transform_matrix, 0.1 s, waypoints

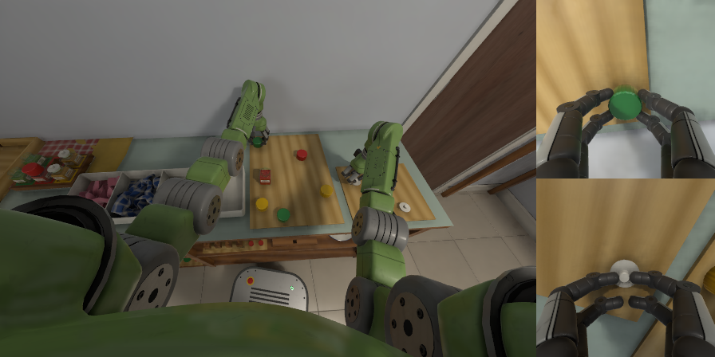R 569 -288 20, 0 0 -100, -56 83 0, 12, tips 18 -15 130, 18 13 131, -18 11 130, -18 -11 130. L 712 156 37, 5 0 -100, -2 100 0, 33, tips 18 24 147, 18 -25 147, -18 -25 148, -18 24 148. Base. Head 9 57. Camera 103 10 671, 53 8 -84, 15 -99 0
right matrix: -0.826 -0.564 0.001 0.569 -0.564 0.826 0.000 -0.288 0.000 -0.001 -1.000 0.020; gripper: 0.012; thumb: 0.018 -0.015 0.130; index: 0.018 0.013 0.131; middle: -0.018 0.011 0.130; ring: -0.018 -0.011 0.130
left matrix: -0.998 -0.017 0.053 0.712 -0.017 1.000 -0.002 0.156 -0.053 -0.003 -0.999 0.037; gripper: 0.033; thumb: 0.018 0.024 0.147; index: 0.018 -0.025 0.147; middle: -0.018 -0.025 0.148; ring: -0.018 0.024 0.148
base: 0.000 0.000 0.000
head: 0.151 1.001

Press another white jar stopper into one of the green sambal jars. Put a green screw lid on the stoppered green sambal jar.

right matrix: -0.764 -0.645 0.000 0.569 -0.645 0.764 0.001 -0.264 -0.001 0.001 -1.000 0.048; gripper: 0.000; thumb: 0.018 -0.007 0.126; index: 0.018 0.002 0.125; middle: -0.018 0.001 0.124; ring: -0.018 -0.001 0.124
left matrix: -0.999 -0.017 0.049 0.712 -0.017 1.000 -0.005 0.157 -0.049 -0.006 -0.999 0.044; gripper: 0.016; thumb: 0.018 0.011 0.142; index: 0.018 -0.006 0.140; middle: -0.018 -0.005 0.140; ring: -0.018 0.005 0.140
base: 0.000 -0.001 0.000
head: 0.154 1.000
